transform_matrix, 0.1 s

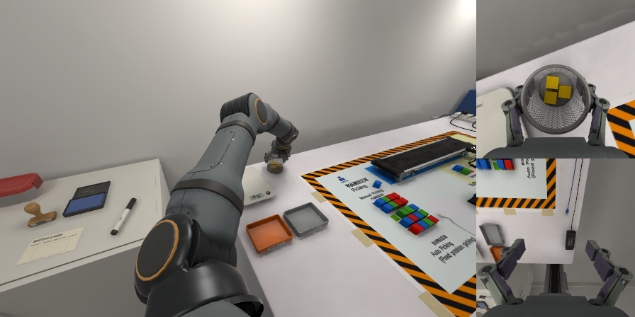R 607 9 319, 0 0 -100, 0 -100 0, 106. L 535 693 52, 16 44 -88, 94 -34 0, 78. Camera 89 86 549, 31 77 -56, 93 -38 0
right matrix: 1.000 0.000 -0.003 0.607 0.000 -1.000 -0.003 0.009 -0.003 0.003 -1.000 0.319; gripper: 0.106
left matrix: 0.298 0.941 0.157 0.535 0.832 -0.337 0.441 0.693 0.468 -0.001 -0.884 0.052; gripper: 0.078

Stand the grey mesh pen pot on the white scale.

right matrix: 1.000 0.000 -0.002 0.607 0.000 -1.000 -0.001 0.009 -0.002 0.001 -1.000 0.319
left matrix: 0.295 0.943 0.155 0.533 0.833 -0.333 0.441 0.693 0.468 -0.001 -0.884 0.066; gripper: 0.068
